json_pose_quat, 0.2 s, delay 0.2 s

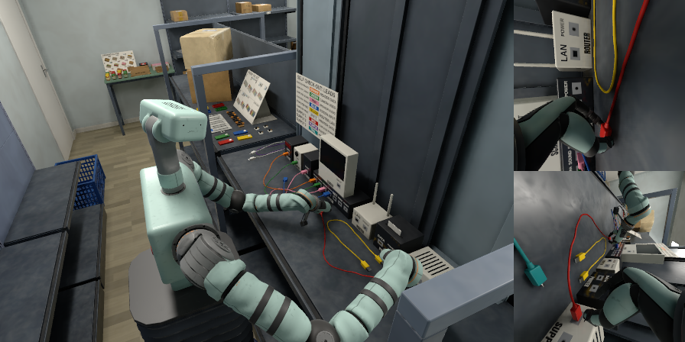R 587 -289 86, 63 1 -77, -1 100 0, 14, tips 13 21 104, 13 58 105, 5 37 62. L 562 116 11, 20 61 -77, -95 31 0, 9, tips 13 -24 104, 13 -55 105, 5 -37 62. Base. Camera -9 -773 882, 27 80 -53, 93 -36 -7
{"right": {"position": [0.587, -0.289, 0.086], "rotation": [0.337, -0.005, 0.942, 0.004], "gripper": 0.014, "thumb": [0.013, 0.021, 0.104], "index": [0.013, 0.058, 0.105], "middle": [0.005, 0.037, 0.062]}, "left": {"position": [0.562, 0.116, 0.011], "rotation": [0.275, -0.552, 0.760, 0.202], "gripper": 0.009, "thumb": [0.013, -0.024, 0.104], "index": [0.013, -0.055, 0.105], "middle": [0.005, -0.037, 0.062]}, "base": [0.000, 0.000, 0.000]}

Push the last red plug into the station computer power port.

{"right": {"position": [0.587, -0.288, 0.086], "thumb": [0.013, 0.021, 0.105], "index": [0.013, 0.057, 0.105], "middle": [0.005, 0.037, 0.063]}, "left": {"gripper": 0.003, "thumb": [0.013, -0.029, 0.104], "index": [0.013, -0.048, 0.105]}}
